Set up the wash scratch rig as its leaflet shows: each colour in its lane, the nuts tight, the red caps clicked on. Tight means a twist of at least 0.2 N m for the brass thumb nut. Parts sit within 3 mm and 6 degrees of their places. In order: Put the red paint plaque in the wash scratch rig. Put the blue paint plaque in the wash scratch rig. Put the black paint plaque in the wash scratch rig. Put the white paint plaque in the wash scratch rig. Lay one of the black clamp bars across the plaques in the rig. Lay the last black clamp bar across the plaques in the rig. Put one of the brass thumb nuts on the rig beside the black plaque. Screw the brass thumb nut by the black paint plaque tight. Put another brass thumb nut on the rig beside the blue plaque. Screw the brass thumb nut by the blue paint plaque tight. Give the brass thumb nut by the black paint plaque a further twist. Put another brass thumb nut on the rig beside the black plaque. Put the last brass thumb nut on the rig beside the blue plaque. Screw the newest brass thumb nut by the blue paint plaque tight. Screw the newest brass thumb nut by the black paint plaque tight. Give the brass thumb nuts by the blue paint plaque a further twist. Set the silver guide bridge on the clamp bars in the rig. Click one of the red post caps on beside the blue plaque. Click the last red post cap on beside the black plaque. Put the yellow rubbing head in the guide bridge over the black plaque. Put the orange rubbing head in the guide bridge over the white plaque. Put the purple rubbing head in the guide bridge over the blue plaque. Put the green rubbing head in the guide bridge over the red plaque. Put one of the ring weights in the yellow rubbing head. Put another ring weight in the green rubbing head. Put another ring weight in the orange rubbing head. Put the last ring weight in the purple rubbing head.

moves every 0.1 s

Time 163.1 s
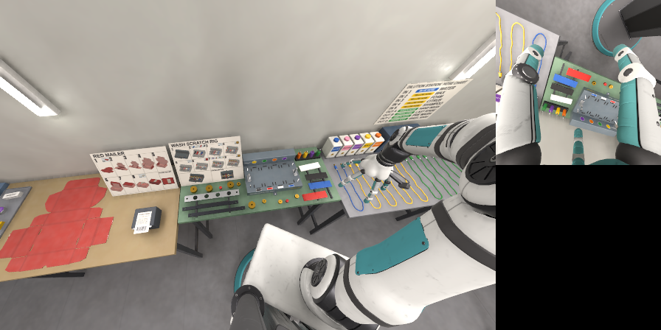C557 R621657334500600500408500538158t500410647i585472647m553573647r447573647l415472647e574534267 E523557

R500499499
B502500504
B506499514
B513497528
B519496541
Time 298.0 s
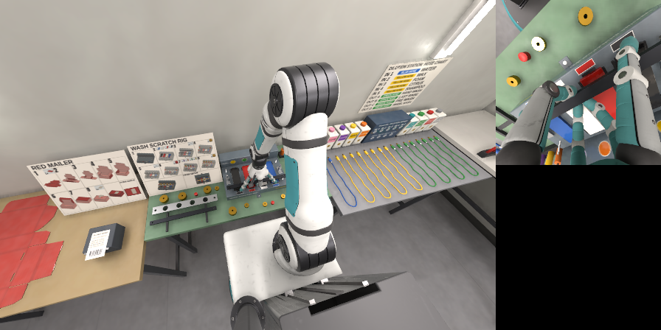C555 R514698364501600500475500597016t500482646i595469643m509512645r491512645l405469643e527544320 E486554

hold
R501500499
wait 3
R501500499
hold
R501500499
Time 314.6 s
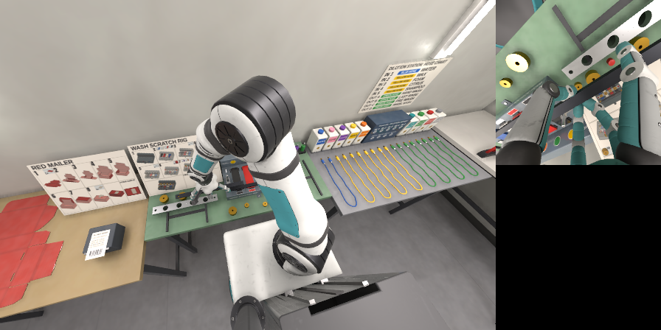C555 R454687346494598520476480595015t500482646i589471645m508512645r492512645l411471645e505541300 E486554

R530497523501501500500t500523485r499484493
R529497523
R530498522501500499500
R531498521502500499500
R531498521m501484493
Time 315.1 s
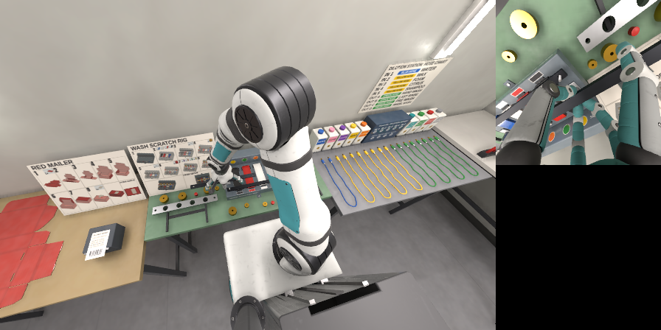C555 R472687360494598521477478595016t500482646i589471645m508512645r491512646l411471645e513540304 E486554

R531498521
R532498521501500500500
R532498521
R531498522m502483492r498484493
R530498523501501500500
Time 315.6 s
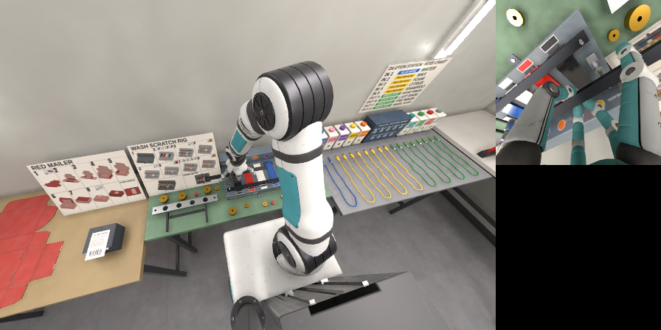C555 R488687372494597522476477594016t500482646i589471645m509512645r491512646l411471645e520540309 E486554

R530498523
R530499523501500500500
R529501525
R527503528501500500500
R523506530t500524484m502484493r497485494
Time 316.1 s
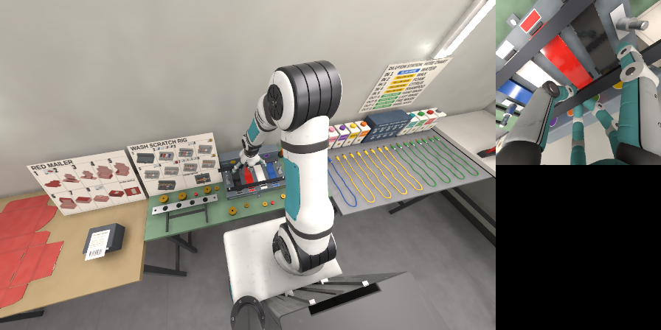C555 R503687386493597523477476594016t500482646i589471645m509512645r491512646l411471645e526543317 E486554

R517511524
R510516514
R504516505
R501512501
R501507499
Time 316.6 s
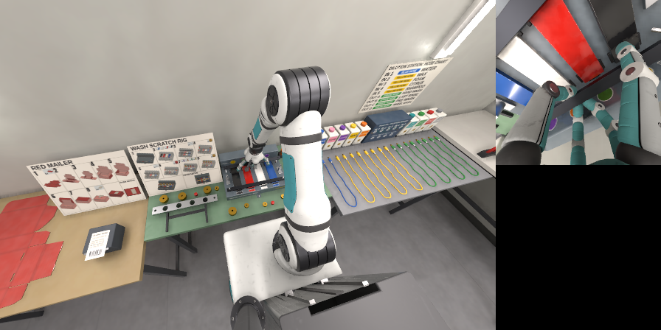C555 R508695393494597523477476594016t500482646i589471645m509512646r491512646l411471645e526549325 E486554

hold
Rm503484494
hold
hold
R500499499
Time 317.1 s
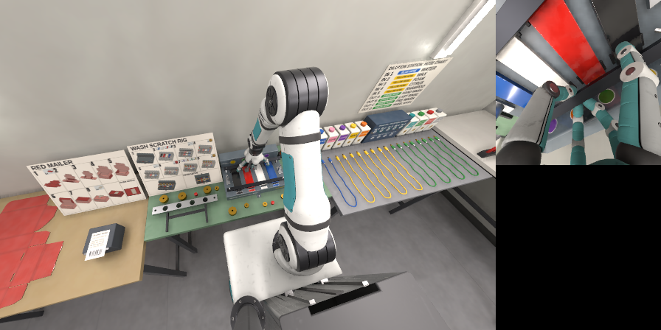C555 R508696393494597524477476594016t500482646i589471645m509512646r491512646l411471645e526549326 E486554

R499500499
R498501499
R498501499500500499500
R499501499m504483493r496485494
R499500499
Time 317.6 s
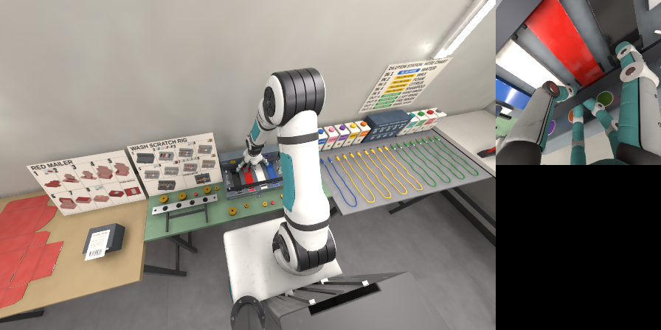C555 R506697393495597524477476594016t500482646i589471645m509512646r490512646l411471645e525550326 E486554

hold
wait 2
R501499500
hold
R501500499t500525483r495485494
hold
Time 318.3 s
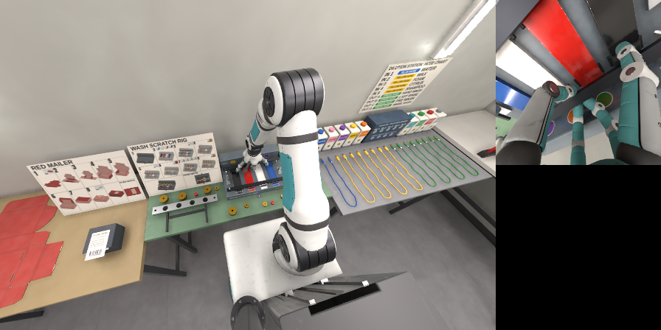C555 R506697393495597524477476594016t500482646i589471645m510512646r490512646l411471645e524550327 E486554

R501500498
R501501499
hold
R501501499
R501501499
R501499499
hold
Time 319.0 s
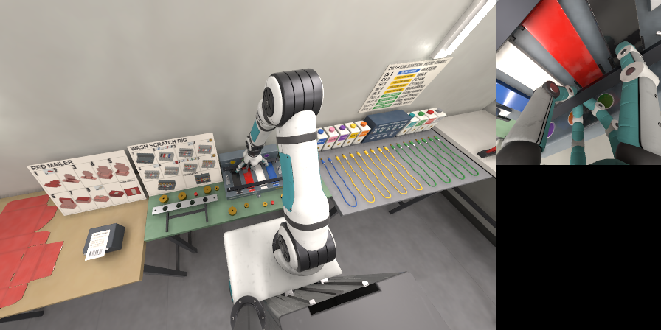C555 R506698393495597524477476594017t500483646i589471645m510512646r490512646l411471645e524550327 E486554

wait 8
R502498499
hold
R500497499
R499497499
hold
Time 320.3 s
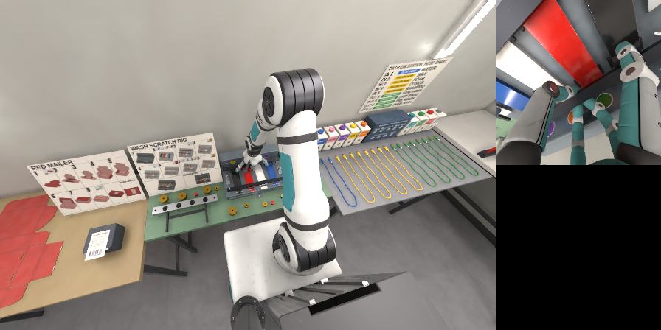C555 R506697393495597524477476594017t500483646i589471645m510512646r490512646l411471645e524550327 E486554

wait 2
R501500499
hold
R501500499t500525483r495485495
R501500500
R501500500
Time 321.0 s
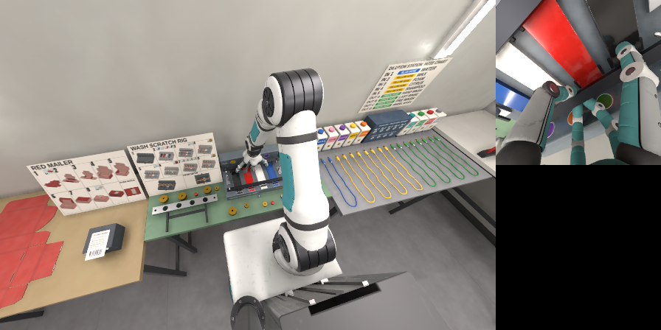C555 R506698393495597524477476594017t500483646i589471645m510512646r489512646l411471645e524550327 E486554

hold
hold
R501499501
R501498502r497485494
R502498501
R503497499
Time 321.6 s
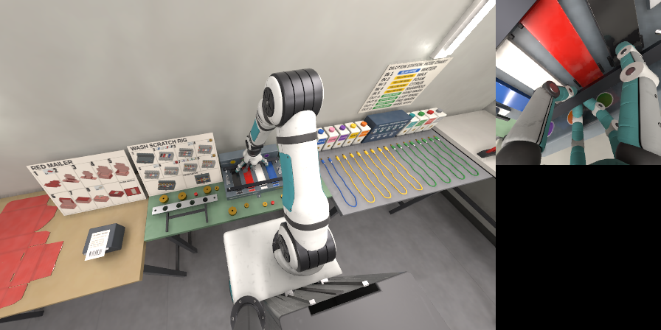C555 R506698394495597523477476594017t500483646i589471645m510512646r489513647l411471645e524550327 E486554

hold
R502499499
hold
R501500500
hold
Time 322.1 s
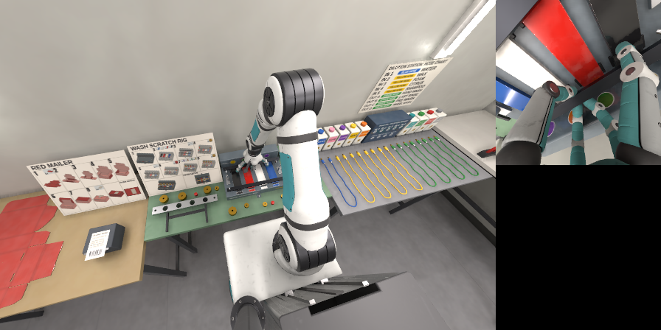C555 R506698394495597524477476594017t500483646i589471645m510512646r489513647l411471645e525550327 E486554

R501500499
R501500499
R501500499r498485494
hold
R501500499
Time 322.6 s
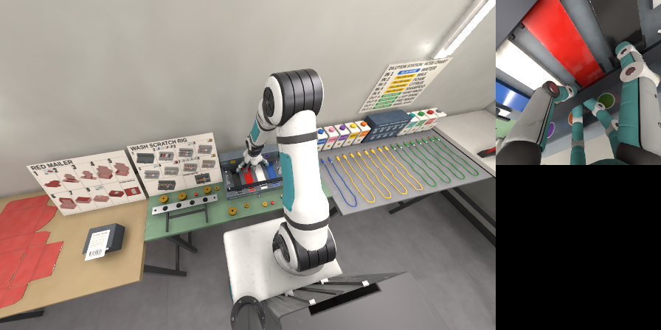C555 R506698394495597524477476594017t500483646i589471645m510512646r489513647l411471645e524551327 E486554

hold
R501500500
R501500500
R501500499
R501500499
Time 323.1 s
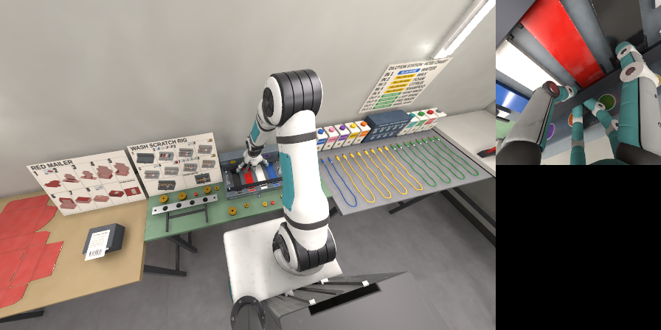C555 R506699394495597524477476594017t500483646i589471645m510512646r489513647l411471645e524551328 E486554

R501500499
R501500499r499485494
R501500499
R501501499
hold
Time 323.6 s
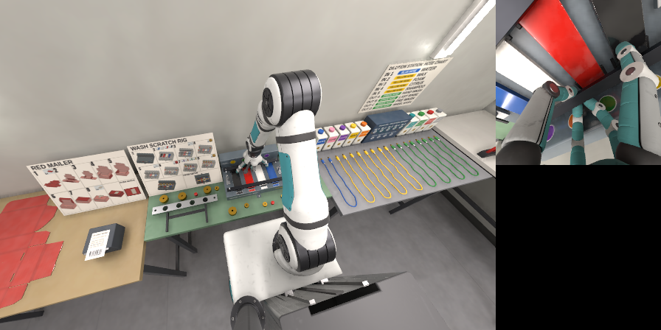C555 R506700394495597524477476594018t500483646i589471645m510513647r489513647l411471645e524551328 E486554

R501500499
R501500499m502483492r500485493
R501500499
R501500499
R501500499
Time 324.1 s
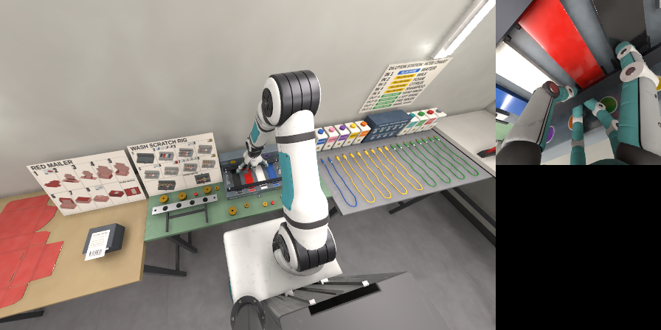C555 R506701394495597524477476594018t500483646i589471645m510513646r489513647l411471645e524552329 E486554

R501501499
hold
R501500499r501485492
R501500499
hold
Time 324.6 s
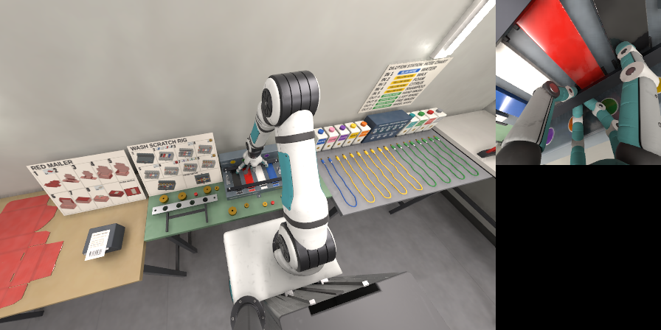C555 R506701394495597524477476594018t500483646i589471645m510513647r489513647l411471645e524552329 E486554

R501500500
R502501500499500501500
hold
R501501499499501501500m500483492r501485493
R500500499499501500500
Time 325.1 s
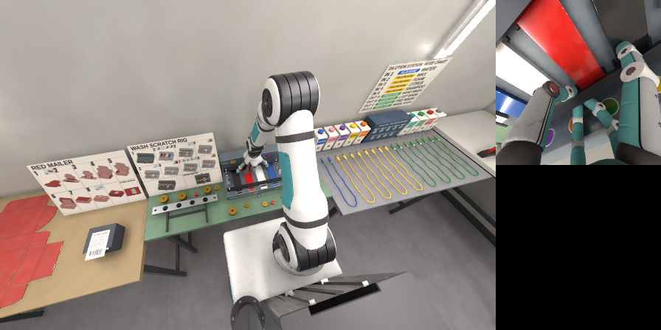C555 R506702394494597522478478595018t500483645i589471645m510513647r489513647l410472645e524553330 E486554

R500500499499500497500
R500499500499500495500
R501499500500500502500
hold
Rr502484492
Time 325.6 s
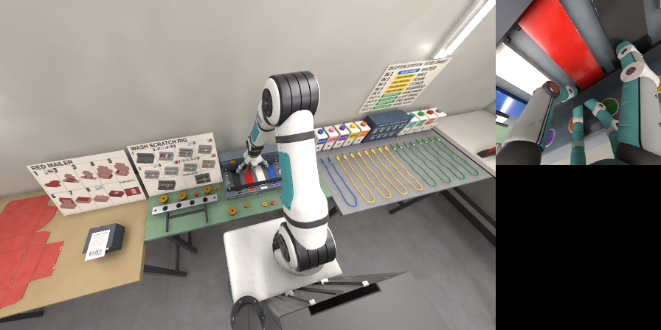C555 R506701394494598521477478595018t500484645i590471645m510513647r489514647l410471645e524553330 E486554

hold
hold
R501499499t500512493m498492496r502492497
Rt500501500m500499500r500500501
Rt500499500m501500500r499500500
Rm501500500r499500500
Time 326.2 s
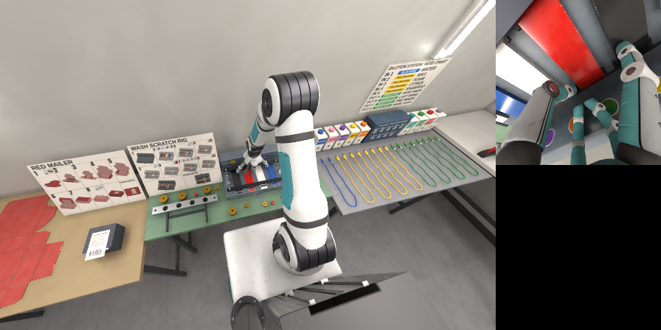C555 R506702394495598521477478595021t500481646i589471645m510514647r489515648l410471645e524553330 E486554

Rt500500499m501500499r499500499
R501499499t500500499m502501499r498501499
Rt500499499m502502499r498501499
Rt500498499m503502499r498501499
Rt500499500r498501500l500499500
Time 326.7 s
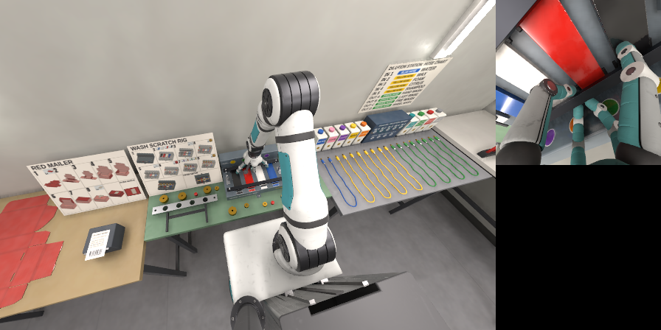C555 R506702393494597522477478595024t500480645i589471645m512516646r488517647l411471645e524553330 E486554

Rt500501500r498501500
hold
R501498500m502501500
Rr498500500
R501497500m502500501
R501495500
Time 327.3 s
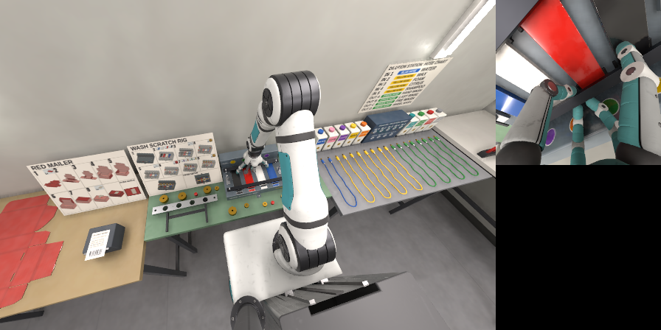C555 R507701393494597522477477595025t500481645i589471645m513517647r486517647l410470645e524552329 E486554

R501494499
R501491497
R501487495t500499501i506498497m500501500r500501500l494499497
R501483493t500498501i512496493m499501499r501501500l487496492
R503479491i513496492l484495490
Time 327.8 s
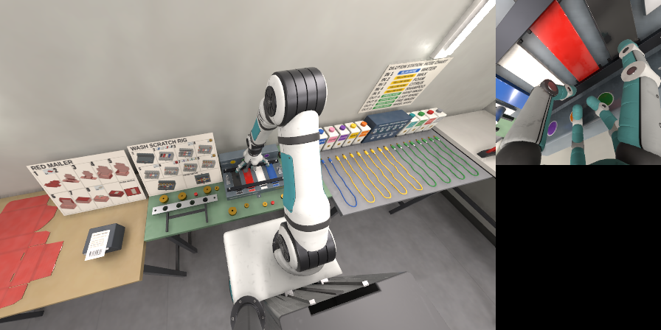C555 R507695392494598521477478595027t500480646i594470643m514517647r486517647l406469642e525548325 E486554

R504479488t500498501i513496492r501500500l485495490
R505484486i510497493m499500500r501500500l488496491
R504491487i509497493
Ri506498494l496499496
R501499498i505498496
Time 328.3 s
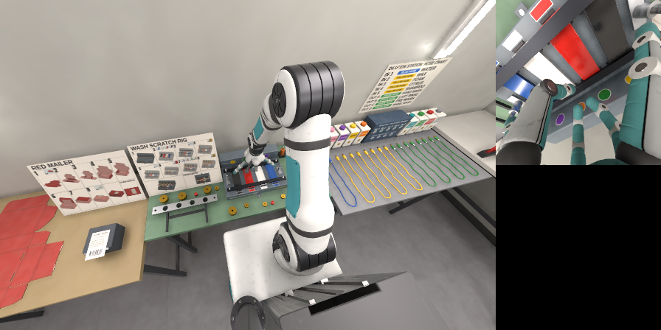C555 R508689386494598521477478595027t500479647i609465633m513517646r487518647l389464631e527543318 E486554

Rl498500499
hold
R502499495
R504500489499500499500
R507501480498500499500
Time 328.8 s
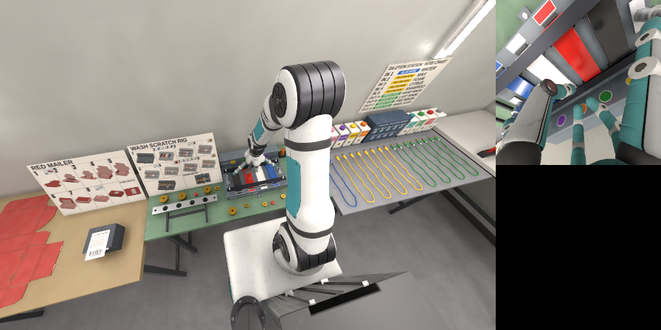C555 R509689384495598521477479595027t500479647i613463629m513517646r487518647l387464629e527543317 E486554

R509501470496500499500
R512501462495500499500
R515501456495500499500
R517503453494500499500
R517505454494500498500
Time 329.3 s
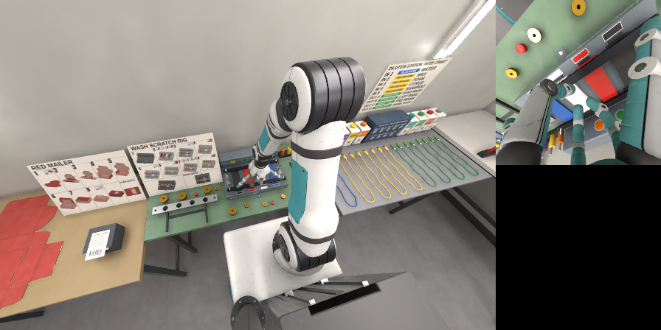C555 R515690363497599512477487596027t500479647i613463629m513517646r487518647l387464629e530538309 E486554

R516508455494500498500
R516511458494500499500
R512509471496500499500
hold
R501500498
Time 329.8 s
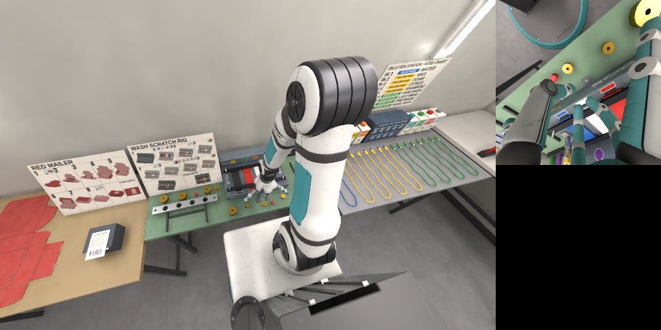C555 R522694346499600505477495597027t500479647i613463629m513517646r487518647l387464629e531537307 E486554

hold
hold
Rt500496501m502503501r498503501
Rt500480506m512516506r489516506
Rt500458506m526536506r474536506
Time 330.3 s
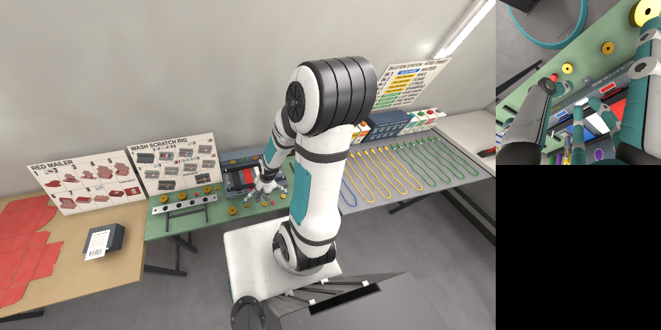C555 R522694346500600505477495597047t500468650i613463629m518525650r482525650l387464629e531537307 E486554

Rt500445501m532544502r468544501
Rt500451495m530542495r470541495
Rt500469493r481526493
hold
hold
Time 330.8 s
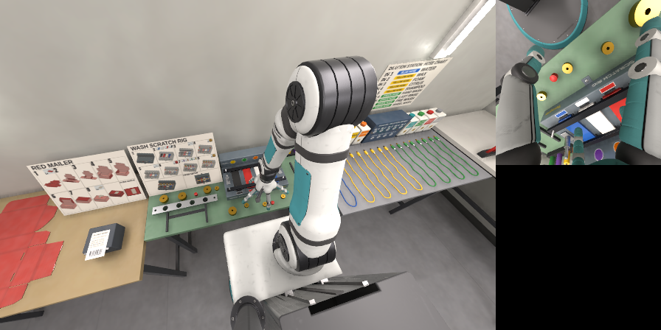C555 R522694346500600505477495597158t500410647i613463629m552572648r448572647l387464629e531537307 E486554

hold
hold
hold
B492500500
B478500500
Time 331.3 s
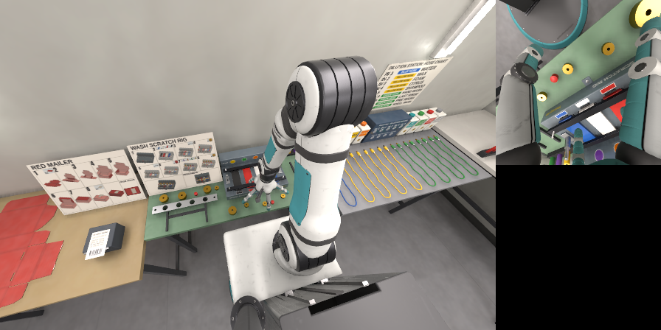C555 R522695345500600504477496597158t500410646i613463629m553573647r447573647l387464629e531537306 E486554

B468500500
B468500500
B480500500
R500501503
R500502505499500500500
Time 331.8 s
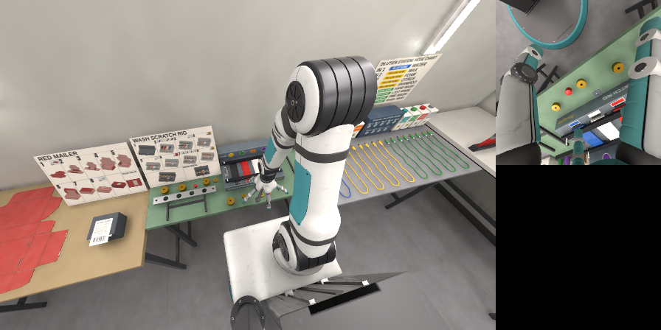C555 R522694347499600505477495597158t500410646i613463629m553573647r447573647l387464629e531537308 E486554

hold
R501499499
hold
hold
hold
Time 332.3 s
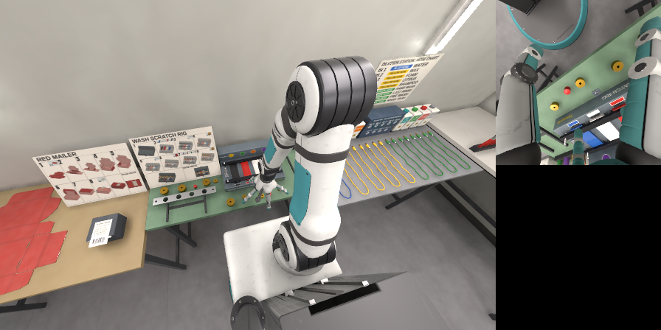C555 R522694346500600504477496597158t500410646i613463629m553573647r447573647l387464629e531537307 E486554

hold
R501500500
R501505499e500506500
R501513499e500514500
R501519499e500519500
R501518500e500519498
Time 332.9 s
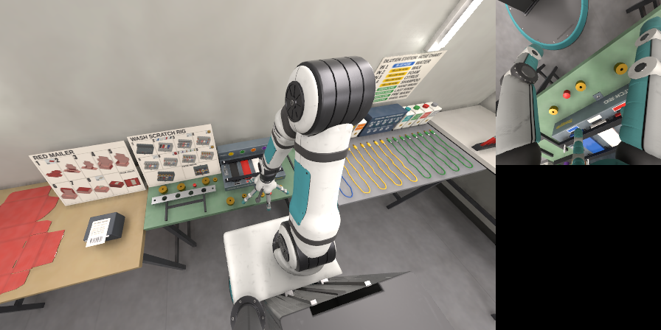C555 R522695346500600504477496597158t500410646i613463629m553573647r447573647l387464629e531537308 E486554

R501512500e501514498
Re500506498
hold
R501500499
hold
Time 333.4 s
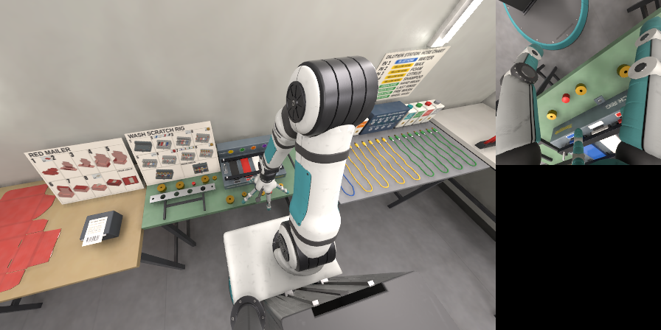C555 R522694346500600504477496597158t500410646i613463629m553573647r447573647l387464629e531537307 E486554

hold
R500500500t500503501m499498500r501498500
Rt500507501m497495500r503495500
R501501500t500510500m495493499r505493500
R502502501t500511499m494492499r506492499
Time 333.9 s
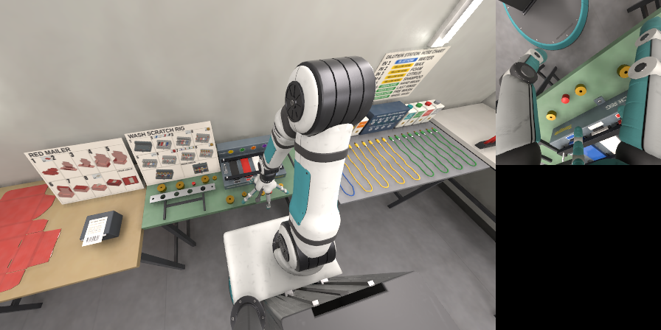C555 R522695346500600504477496597148t500418647i613463629m548566647r451567647l387464629e531537308 E486554

R502503501t500509499m494492499r506492499
R501503501499500500500t500507500m494492500r506491500
R500503501t500506500m494492500r506491500
R500504501t500505500m493491500r507491500
R501504501t500506500m493490500r507491500
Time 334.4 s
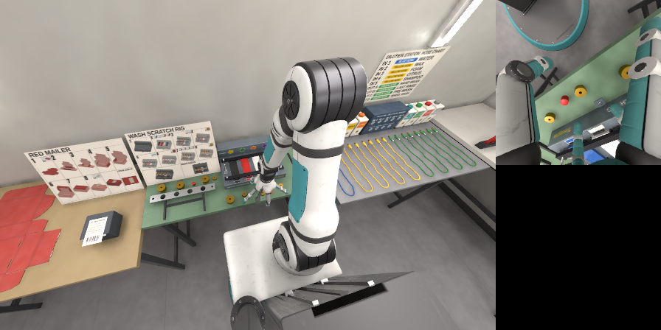C555 R522697347500600503477497597123t500428647i613463629m540555647r460555647l387464629e531539311 E486554

R501504502499500500500t500507500m493490500r507491500
R501504502t500508500m493490500r507490500
R501504502t500508500m493491500r507490500
R501504502t500508500m493491500r507490500
R501505501499500500500t500508500m493490500r507490500
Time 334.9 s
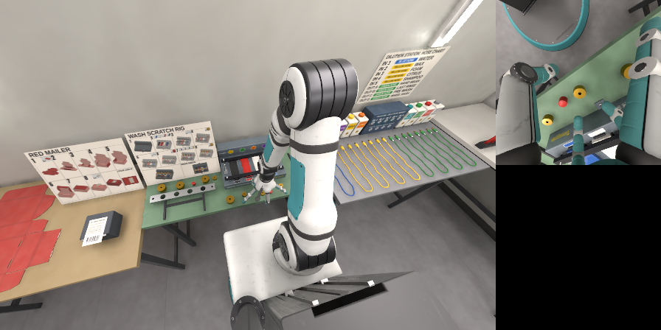C555 R522700349500600502477498597089t500441647i613463629m529540647r471540647l387464629e530541314 E486554

R501505501t500508500m493490500r507490500
R501504502t500509500m493490500r507490500
R501503502t500510500m493490500r507491500
R501503502499500500500t500511500m493490500r507491500
R501503502t500512500m493490500r507490500
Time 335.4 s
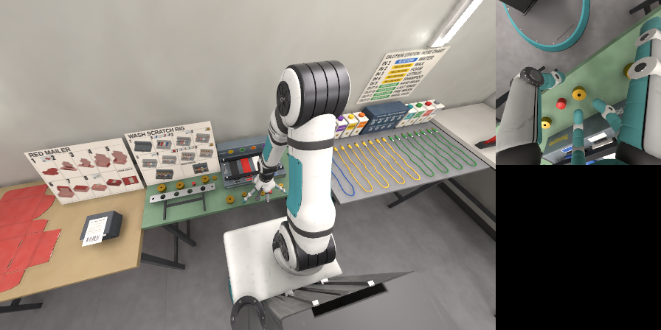C555 R522702350500600500476500597057t500455647i613463629m519526647r481526647l387464629e529543318 E486554

R501503502t500512500m495494500r506491500
R501502502t500512500m497496500r503496500
R501502501t500511500m497497500r503497500
Rt500511500
R501500499t500502499m498497499r503497499
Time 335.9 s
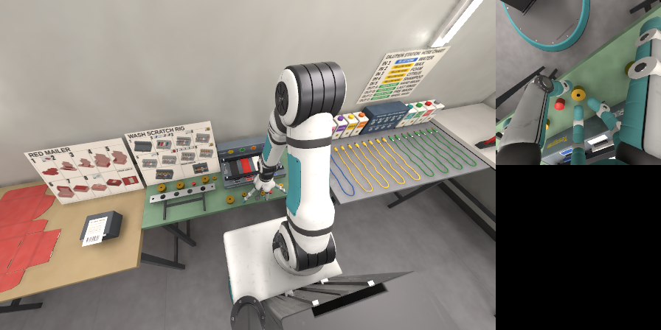C555 R522703351500600500477500597034t500473647i613463629m514520647r486519647l387464629e529544320 E486554

Rt500508496i498501502m494492496r505492496l504501503
Rt500502500i500500499m500499500r499500500l500499500
Rt500503499i499500500m499498499r501498499l500499500
Rt500507497i497501503m497495497r504495497l503501503
R501500499t500499501i501500499m502502501r499503501l499500500
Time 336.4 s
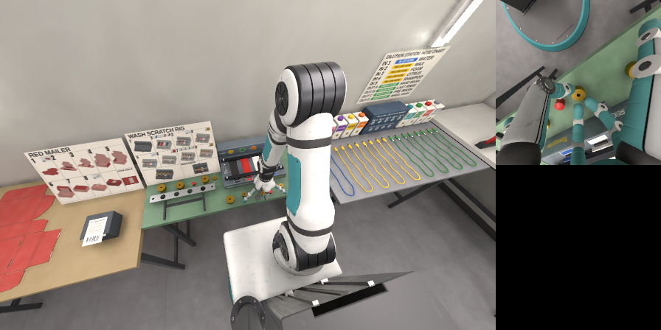C555 R522703351500600500477500597021t500479643i611464630m510514644r490514644l389464631e529544320 E486554

R501502500t500499501m501501501r499501501
R500504500t500502499i499500501m499499499r501499499l500501500
R500505499t500499501i502499498m502503501r498503501l498500498
R500504499i503499498
R501504499i504499496r497504502
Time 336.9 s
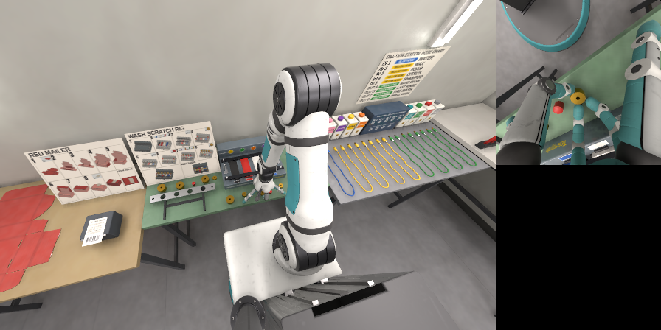C555 R522706351500600500477500597029t500477646i611464631m513518646r487518646l390465632e528546322 E486554

R501503499t500499501i502499498
R500502499
R500502499l496498496
R501502499
R501499499l497499497
